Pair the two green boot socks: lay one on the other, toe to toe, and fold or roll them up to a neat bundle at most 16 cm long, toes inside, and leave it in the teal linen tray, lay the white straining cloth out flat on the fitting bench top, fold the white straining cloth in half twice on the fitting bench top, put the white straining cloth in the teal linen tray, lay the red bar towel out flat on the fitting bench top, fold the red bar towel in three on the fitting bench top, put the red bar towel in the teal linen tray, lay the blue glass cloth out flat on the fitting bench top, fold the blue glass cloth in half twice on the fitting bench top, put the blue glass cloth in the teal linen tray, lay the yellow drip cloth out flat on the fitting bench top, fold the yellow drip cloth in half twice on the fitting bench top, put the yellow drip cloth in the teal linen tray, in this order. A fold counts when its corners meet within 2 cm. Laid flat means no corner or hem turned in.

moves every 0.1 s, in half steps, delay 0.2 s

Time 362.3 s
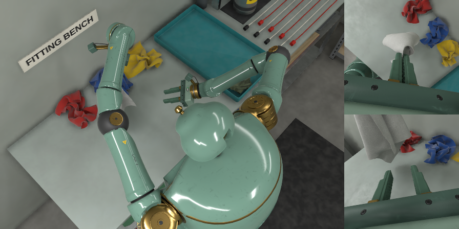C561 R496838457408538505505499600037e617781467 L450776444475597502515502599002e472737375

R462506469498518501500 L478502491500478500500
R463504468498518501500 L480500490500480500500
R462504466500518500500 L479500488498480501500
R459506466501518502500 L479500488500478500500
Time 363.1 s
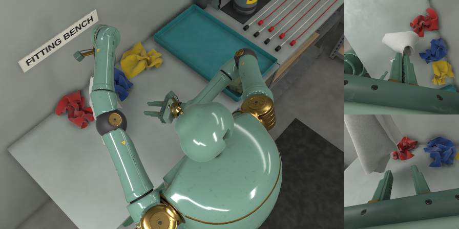C561 R477839443412538528530499595037e588788471 L438777439477597494484502599002e471738375

R492504489500506500500 L498500497500492500500
L502500496
hold
hold
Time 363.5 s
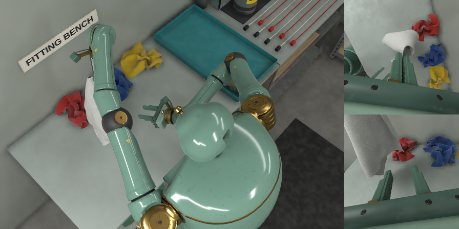C561 R472839439414538534536498593037e578792469 L435776438477597492476502597002e475740377

hold
hold
hold
R505508506
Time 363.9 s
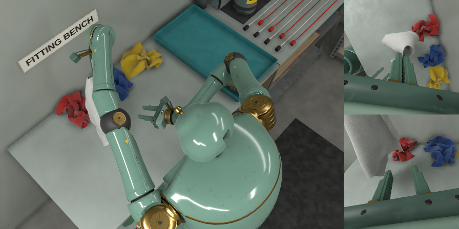C561 R472839439414538534536498593037e578792469 L435776438477597492476502597002e474740377

hold
hold
hold
hold
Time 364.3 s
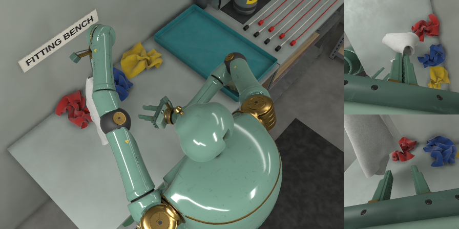C561 R472839440414538534536498593037e578792469 L435776438477597492476502597002e474740377

hold
hold
hold
hold
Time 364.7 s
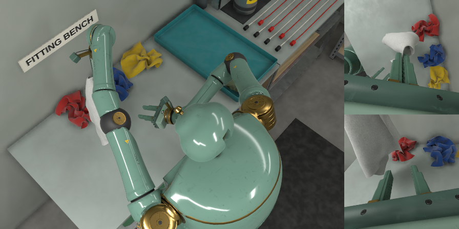C561 R472839440414538534536498593037e578792469 L435776438477597492476502597002e474740377

hold
hold
hold
hold
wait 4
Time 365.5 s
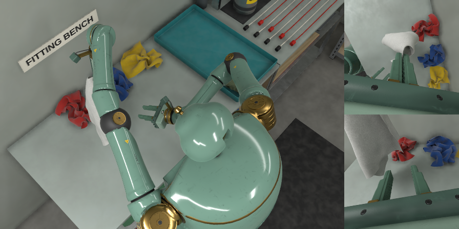C561 R472839440414538534536498593037e578792469 L435776438477597492476502597002e474740377

hold
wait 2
R504504502500500503500
R500502500498498504500e448512484
R494496499498496507500
